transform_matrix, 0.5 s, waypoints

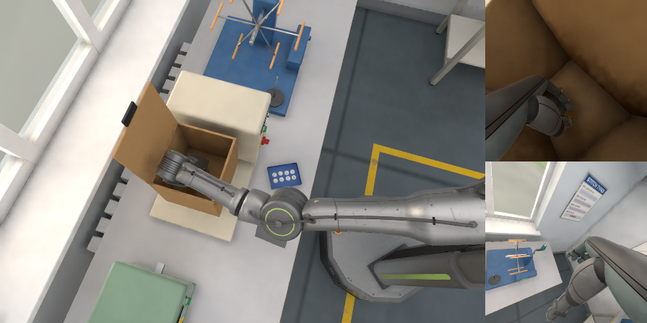R 710 19 879, 0 0 -100, 100 0 0, 114, tips 18 -13 147, 25 124 148, 5 125 149, -15 125 145, -33 123 122. L 559 752 109, -21 27 -94, -56 75 34, 7, tips 18 -47 146, 28 -70 148, 8 -72 148, -12 -51 67, -26 -49 61. Camera 220 757 1148, 30 -17 -94, -47 -89 1
right matrix: 0.000 1.000 -0.003 0.710 1.000 0.000 -0.002 0.019 -0.002 -0.003 -1.000 0.879; gripper: 0.114; thumb: 0.018 -0.013 0.147; index: 0.025 0.124 0.148; middle: 0.005 0.125 0.149; ring: -0.015 0.125 0.145; little: -0.033 0.123 0.122
left matrix: -0.799 -0.565 -0.208 0.559 -0.601 0.752 0.270 0.752 0.004 0.341 -0.940 0.109; gripper: 0.007; thumb: 0.018 -0.047 0.146; index: 0.028 -0.070 0.148; middle: 0.008 -0.072 0.148; ring: -0.012 -0.051 0.067; little: -0.026 -0.049 0.061

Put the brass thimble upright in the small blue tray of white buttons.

right matrix: 0.001 1.000 -0.001 0.710 1.000 -0.001 -0.001 0.019 -0.001 -0.001 -1.000 0.879
left matrix: -0.799 -0.564 -0.208 0.559 -0.601 0.752 0.270 0.753 0.004 0.341 -0.940 0.136; gripper: 0.004; thumb: 0.019 -0.049 0.145; index: 0.028 -0.069 0.147; middle: 0.007 -0.070 0.147; ring: -0.012 -0.051 0.066; little: -0.025 -0.049 0.061
